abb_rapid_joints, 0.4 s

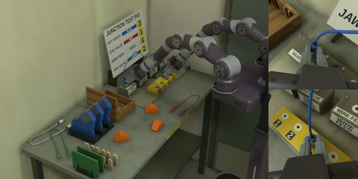R joints -7 68 22 54 83 37 -128, 621 17 65, 33 65 -68, 90 -44 2, 15. L joints -4 70 14 56 -86 34 122, 685 270 90, 53 52 -67, 70 -71 0, 14. Torso joints 791. Base. Camera -964 1760 1381, 62 -58 -52, -68 -73 0
T_ROB_R: MoveAbsJ [-7.2,68.1,22.5,53.6,83.4,37.4,-128.4], vmax, fine, tool0;
T_ROB_R: g_MoveTo 14.5;
T_ROB_L: MoveAbsJ [-4.0,70.4,14.4,56.1,-85.8,34.2,122.0], vmax, fine, tool0;
T_ROB_L: g_MoveTo 14.0;
Set_torso [790.8];
Set_base [0.0,0.0,0.0];

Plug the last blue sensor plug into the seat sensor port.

T_ROB_R: MoveAbsJ [-7.1,67.8,22.3,54.1,82.6,37.3,-127.7], vmax, fine, tool0;
T_ROB_R: g_MoveTo 0.0;
T_ROB_L: MoveAbsJ [-5.3,69.4,19.4,54.8,-95.3,38.2,131.9], vmax, fine, tool0;
T_ROB_L: g_MoveTo 0.0;
